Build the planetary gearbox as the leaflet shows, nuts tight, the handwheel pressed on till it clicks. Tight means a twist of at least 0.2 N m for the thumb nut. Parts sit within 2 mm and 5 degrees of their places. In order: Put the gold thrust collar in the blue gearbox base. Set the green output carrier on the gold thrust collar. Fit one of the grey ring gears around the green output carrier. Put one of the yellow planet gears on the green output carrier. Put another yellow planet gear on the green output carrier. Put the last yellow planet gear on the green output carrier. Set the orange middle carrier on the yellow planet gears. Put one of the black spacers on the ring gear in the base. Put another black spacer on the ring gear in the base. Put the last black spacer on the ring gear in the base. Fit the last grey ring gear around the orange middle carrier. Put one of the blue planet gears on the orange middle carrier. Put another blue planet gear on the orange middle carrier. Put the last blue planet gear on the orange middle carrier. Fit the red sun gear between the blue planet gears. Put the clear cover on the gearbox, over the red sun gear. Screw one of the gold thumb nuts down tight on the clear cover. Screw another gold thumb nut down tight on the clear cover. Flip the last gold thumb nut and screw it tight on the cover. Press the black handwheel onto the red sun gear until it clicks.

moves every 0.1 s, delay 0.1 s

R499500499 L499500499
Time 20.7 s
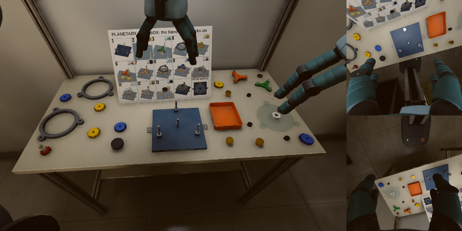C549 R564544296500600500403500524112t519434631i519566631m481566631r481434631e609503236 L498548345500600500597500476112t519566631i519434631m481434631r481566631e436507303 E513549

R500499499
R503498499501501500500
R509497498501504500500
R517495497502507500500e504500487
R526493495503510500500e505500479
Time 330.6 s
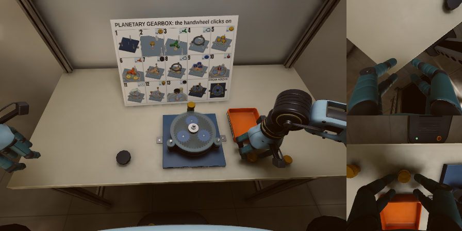C556 R564624303500600500400500497039t518473631i519528631m481527631r481473631e625552259 L408596290500600500577500436028t519522631i519477631m481478631r481521631e375555222 E499556

hold
hold
R500501499500500501500
R500502499500501501500
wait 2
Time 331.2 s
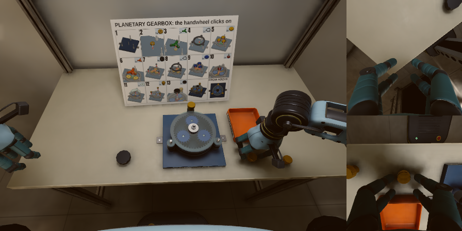C556 R564624303500600500400500498039t518473631i519528631m481527631r481473631e625552259 L408596290500600500577500436028t519522631i519477631m481478631r481521631e375555222 E499556

R501500499500500500500
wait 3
Rt500512500i500488500m500488500r500512500
hold
Rt500512500i500488500m500488500r500512500
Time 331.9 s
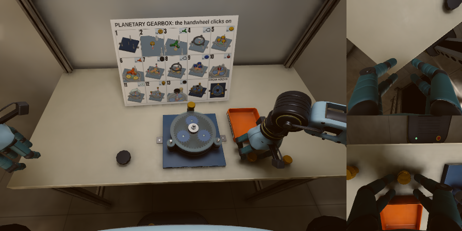C556 R565624303500600500400500498036t518474631i519526631m481526631r481474631e625552259 L408596290500600500577500436028t519522631i519477631m481478631r481521631e375555222 E499556

Rt500501499i500498499m500498499r500502499
Rt500504497i500491496m500494497r500506497
Rt500509496i500483493m500488494r500512494
Rt500512495i500481492m500485493r500515493
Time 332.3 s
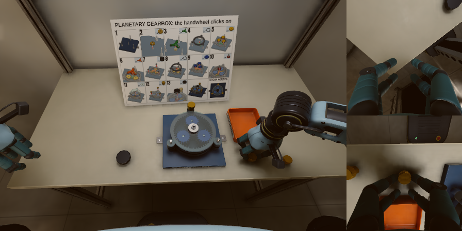C556 R565624303500600500400500498023t518481631i519520631m481516630r481484630e625552259 L408596290500600500577500436028t519522631i519477631m481478631r481521631e375555222 E499556

Rt500513496i500481493m500487495r500513495
Rt500513496i500481493
Rm500494498
Ri500480492
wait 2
R500491499
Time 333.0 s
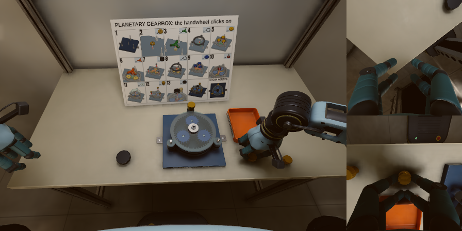C556 R565624303500600500400500498020t518482630i519519631m481506627r481494627e625552259 L408596290500600500577500436028t519522631i519477631m481478631r481521631e375555222 E499556

R499481499500499500500
R496467499500492500500e501489501
R492460499500483500500
R488463500500466500500
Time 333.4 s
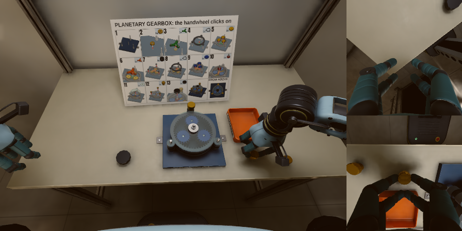C556 R564618303499600500400499494020t518482630i519519631m481506627r481494627e625551258 L408596290500600500577500436028t519522631i519477631m481478631r481521631e375555222 E499556

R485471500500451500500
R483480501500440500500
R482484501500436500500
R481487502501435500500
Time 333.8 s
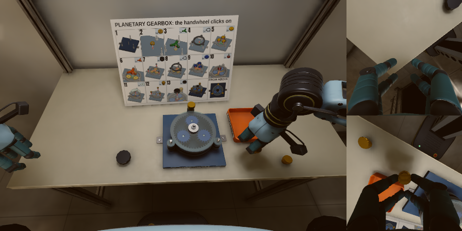C556 R559609303499600500417499444020t518482630i519519631m481506627r481494627e624548262 L408596290500600500577500436028t519522631i519477631m481478631r481521631e375555222 E499556

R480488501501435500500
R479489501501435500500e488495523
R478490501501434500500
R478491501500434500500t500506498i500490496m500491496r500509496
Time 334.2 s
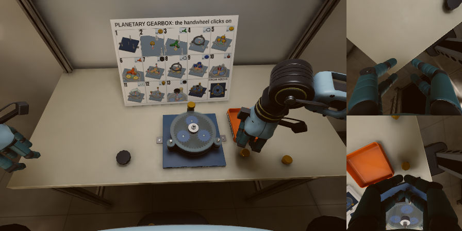C556 R553605304499600500475500403000t518492627i519505626m481506627r481494627e622548268 L408596290500600500577500436028t519522631i519477631m481478631r481521631e375555222 E499556

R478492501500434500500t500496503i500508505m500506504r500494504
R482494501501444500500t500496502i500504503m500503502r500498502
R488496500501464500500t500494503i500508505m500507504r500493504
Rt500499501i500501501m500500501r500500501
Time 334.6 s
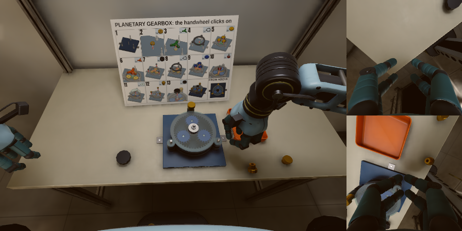C556 R546602305500600500543500410003t518489629i519508629m481509629r481492629e617547275 L408596290500600500577500436028t519522631i519477631m481478631r481521631e376555221 E499556

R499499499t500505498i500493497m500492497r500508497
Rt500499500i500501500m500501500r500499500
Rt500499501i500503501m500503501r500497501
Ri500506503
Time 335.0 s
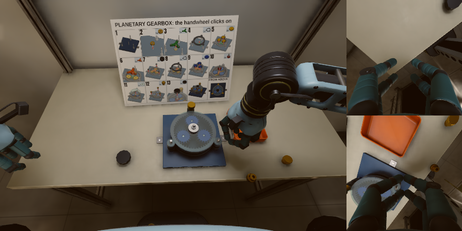C556 R545602305500600500551500414001t518489629i519507629m481508629r481492629e616547277 L408596290500600500577500436028t519522631i519477631m481478631r481521631e375555222 E499556

Rt500496501i500508502m500507502r500493502
R501494499t500485500i500517501m500517501r500483501
R502487498500499500500
R511484497500491500500t500489500i500512500
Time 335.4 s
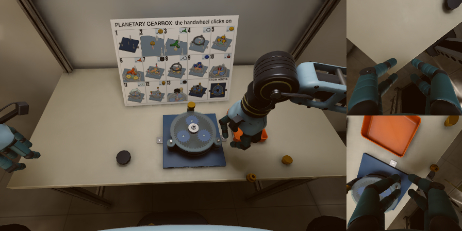C556 R545601305499600500551500414023t518480631i519519631m481519631r481481631e617547277 L408596290500600500577500436028t519522631i519477631m481478631r481521631e375555221 E499556

R522486495500478500500
R531491494500463500500
R535495493500452500500
R536499493500446499500
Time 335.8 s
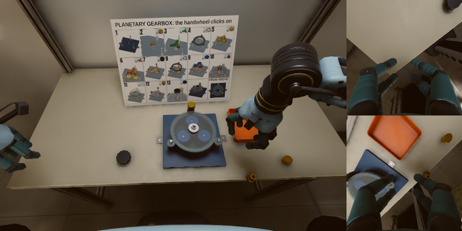C556 R552597303499600500571501430038t518473631i519527631m481527631r481473631e620546271 L408596290500600500577500436028t519522631i519477631m481478631r481521631e376555221 E499556

R536500493501443499500
R536501494501441499500
R536502493500441499500
R536502493500441499500
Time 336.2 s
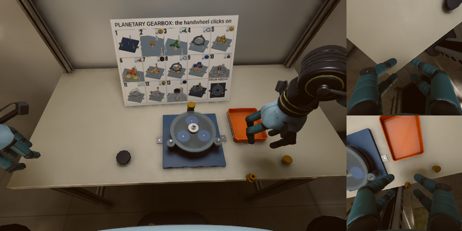C556 R563597302499600500599501486038t518473631i519527631m481528631r481473631e625546259 L408596290500600500577500436028t519522631i519477631m481478631r481521631e375555222 E499556

R536502493500441499500
R536503493500441500500
R536504493500441499500
R535504493500441499500
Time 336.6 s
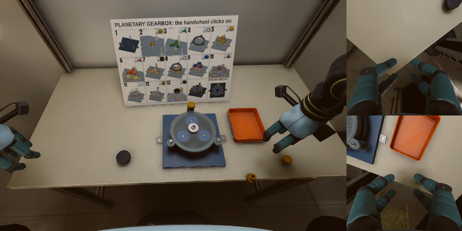C556 R575598300499600500587501549038t518473631i519527631m481528631r481473631e628545247 L408596290500600500577500436028t519522631i519477631m481478631r481521631e375555222 E499556

R535505493501441499500e502498467
R534505493500441500500e501499468
R534506493500443500500e500501470
R533509493500452499500
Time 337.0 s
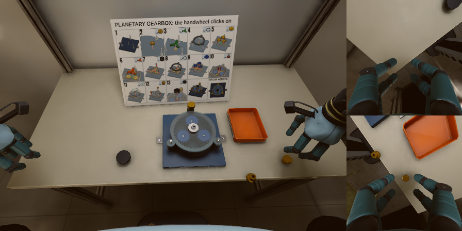C556 R586600298499600500538500592038t518473631i519527631m481528631r481473631e629544235 L408596290500600500577500436028t519522631i519477631m481478631r481521631e375555222 E499556

R532512494500464499500
R525514495500477499500
R515515496
R507512498
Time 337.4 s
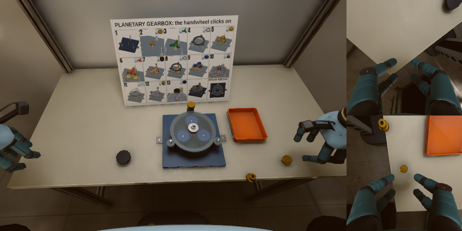C555 R595604296500600500500500600038t518473631i519527631m481528631r481473631e628544228 L408596290500600500577500436028t519522631i519477631m481478631r481521631e375555222 E499556

hold
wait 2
R499500499
hold
R500502499
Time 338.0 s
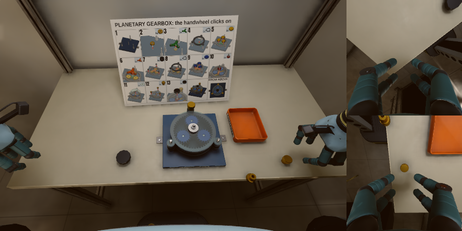C556 R596606296500600500498500600038t518473631i519527631m481528631r481473631e628544227 L408596290500600500577500436028t519522631i519477631m481478631r481521631e375555222 E499556

R500506500
R500514500501500500500
R499525500
R499534500
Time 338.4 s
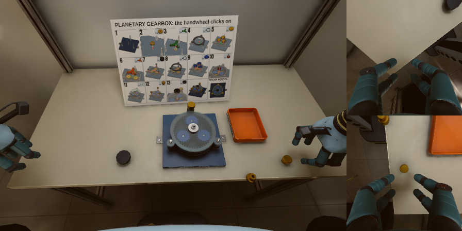C556 R596609296500600500498500600038t518473631i519527631m481528631r481473631e628544227 L408596290500600500577500436028t519522631i519477631m481478631r481521631e375555222 E499556

R500537499
R500534499
R500525499
R500516499
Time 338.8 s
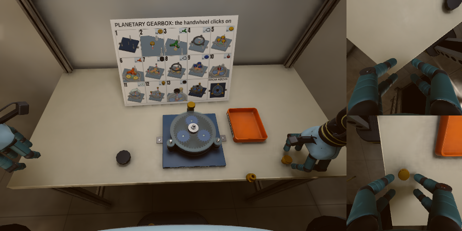C556 R596621296500600500497500600038t518473631i519527631m481528631r481473631e628544230 L408596290500600500577500436028t519522631i519477631m481478631r481521631e375555222 E499556

R500509499
hold
hold
hold
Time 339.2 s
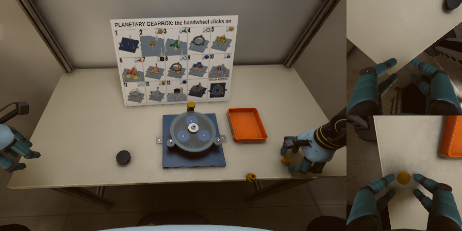C556 R596624296500600500498500600038t518473631i519527631m481528631r481473631e628544231 L408596290500600500577500436028t519522631i519477631m481478631r481521631e375555222 E499556

Rt500502500i500497500m500497500r500503500
Rt500512500i500488500m500488500r500512500
Ri500488500m500488500r500512500
Rt500512500i500488500m500488500r500513500
Rt500501499i500497498m500497498r500503498
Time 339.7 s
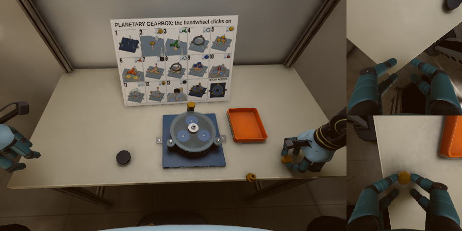C556 R596624296500600500498500600023t518481631i519520632m481518631r481482631e628544231 L408596290500600500577500436028t519522631i519477631m481478631r481521631e375555222 E499556

Rt500505497i500489495m500493496r500507496
Rt500510495i500482491m500487493r500512493
Rt500511495i500481492m500486494r500513494
Rt500513495i500481492m500488495r500512495
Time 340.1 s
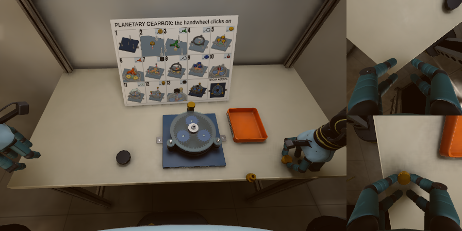C556 R596624296500600500498500600021t518481630i519518630m481509627r481491627e628544231 L408596290500600500577500436028t519522631i519477631m481478631r481521631e375555222 E499556

R500495499i500481493m500494498r500507498
R499488499t500513496
R492475501500497501500m500494498
R482463504500491501500
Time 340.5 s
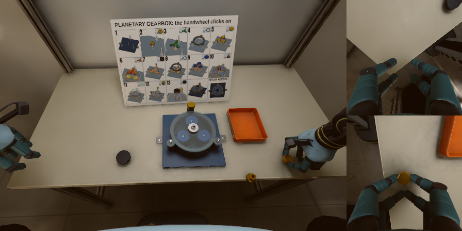C556 R596622296500600501497500600020t518482630i519518631m481507627r481494627e628544231 L408596290500600500577500436028t519522631i519477631m481478631r481521631e375555222 E499556

R466457507500484500500
R451457511500477500500
R439463513500473500500
R433468515500471500500
